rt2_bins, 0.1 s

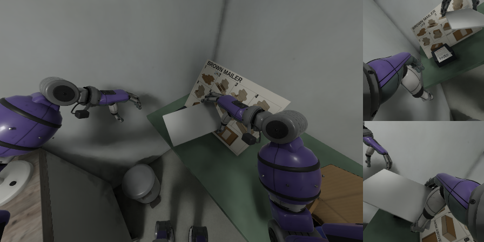R 443 -111 1029, 32 39 -86, 81 36 46, 96, tips 15 -19 119, 21 110 122, 5 110 123, -12 109 120. L 486 218 997, 12 -12 -99, -70 70 -17, 73, tips 15 -3 124, 21 -91 125, 4 -91 125, -12 -91 122. Base. Head 0 51. Camera 134 0 1371, 63 0 -77, 0 -100 0

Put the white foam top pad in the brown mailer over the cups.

0 128 129 127 128 129 129 0 128 128 128 128 128 128 128 128 128 128 128 128 128 128 128 128 128 128 60 128 128 128 128 128 128 128 128 128 128 128 128 128 128 128 128 128
